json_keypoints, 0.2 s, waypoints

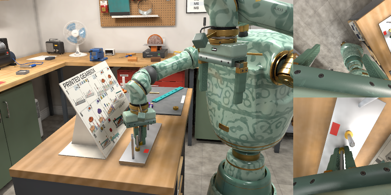R 545 -26 27, 0 0 -100, 99 -14 0, 14. L 486 305 295, 0 0 -100, 0 -100 0, 110. Base. Camera 932 771 490, -44 -84 -31, -88 47 -3
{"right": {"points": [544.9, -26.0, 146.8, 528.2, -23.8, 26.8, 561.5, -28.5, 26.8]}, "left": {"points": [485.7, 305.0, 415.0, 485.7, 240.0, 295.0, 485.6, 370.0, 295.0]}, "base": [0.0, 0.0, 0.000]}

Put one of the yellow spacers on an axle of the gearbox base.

{"right": {"points": [545.2, -26.0, 146.2, 521.8, -22.7, 26.2, 568.9, -29.3, 26.3]}, "left": {"points": [485.9, 305.0, 414.8, 485.9, 240.0, 294.8, 485.8, 370.0, 294.8]}}
